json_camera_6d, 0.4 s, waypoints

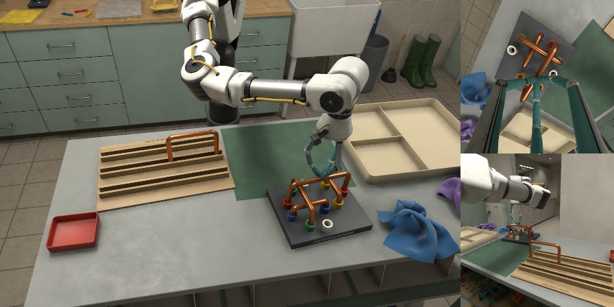R 250 53 940, 0 73 68, -27 -66 71, 0, tips 0 -7 201, 7 3 199, -5 1 199. Base. Camera 814, 1 -73 -69
{"arm": {"position": [0.250, 0.053, 0.940], "rotation": [-0.964, 0.185, -0.192, -0.266, -0.656, 0.706], "gripper": 0.000, "thumb": [0.000, -0.007, 0.201], "index": [0.007, 0.003, 0.199], "middle": [-0.005, 0.001, 0.199]}, "base": [0.000, 0.000, 0.000]}

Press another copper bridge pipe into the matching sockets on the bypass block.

{"arm": {"position": [0.248, 0.055, 0.940], "rotation": [-0.964, 0.178, -0.198, -0.266, -0.662, 0.700], "gripper": 0.000, "thumb": [0.000, -0.003, 0.200], "index": [0.003, 0.001, 0.200], "middle": [-0.004, 0.003, 0.200]}, "base": [0.000, 0.000, 0.000]}
